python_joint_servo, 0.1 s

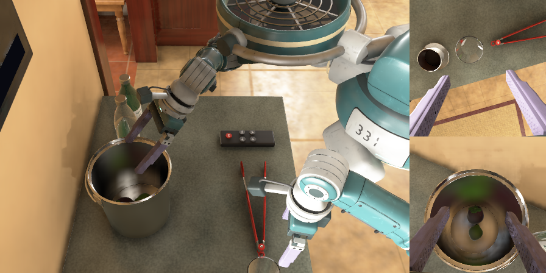R joints 32 62 -15 116 -137 93 49, 417 -376 235, 59 -26 -77, -41 -91 -1, 80. L joints 90 5 -72 77 -91 102 17, 350 -18 248, -2 -10 -99, -82 -57 7, 80. Torso joints 681. Camera 703 122 946, -46 -46 -76, -71 71 0
right.servo_j([0.553, 1.082, -0.260, 2.027, -2.398, 1.618, 0.863])
right.gripper.move(0.080)
left.servo_j([1.577, 0.095, -1.262, 1.343, -1.585, 1.783, 0.289])
left.gripper.move(0.080)
torso.move(0.681)

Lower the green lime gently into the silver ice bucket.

right.servo_j([0.352, 1.166, -0.173, 2.209, -2.514, 1.516, 1.001])
left.servo_j([1.577, 0.095, -1.263, 1.343, -1.586, 1.782, 0.289])
